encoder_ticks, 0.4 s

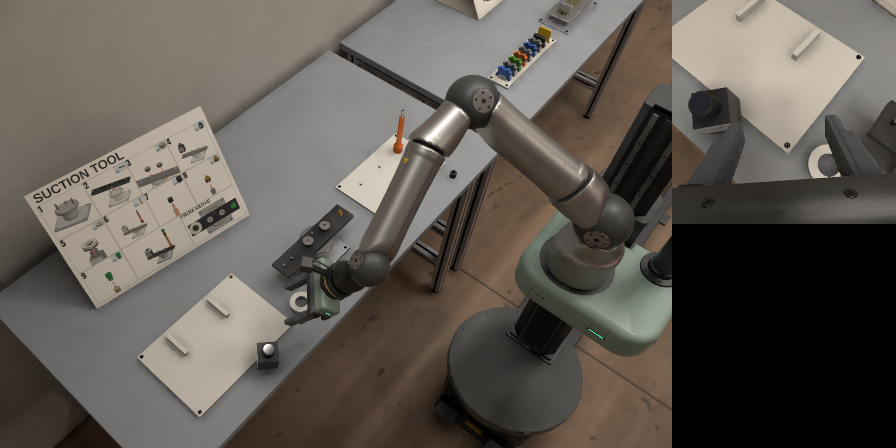R joints 76 53 60 107 -111 48 -91, 553 -398 113, 42 -54 -73, -72 -68 9, 68. Torso joints 492. Base. Camera 971 69 1249, -45 -38 -81, -66 75 1
2916,2650,2733,3260,787,2593,1016,68,492,0,0,2048

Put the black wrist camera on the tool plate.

2844,2709,2716,3290,479,2675,1220,68,493,0,0,2048
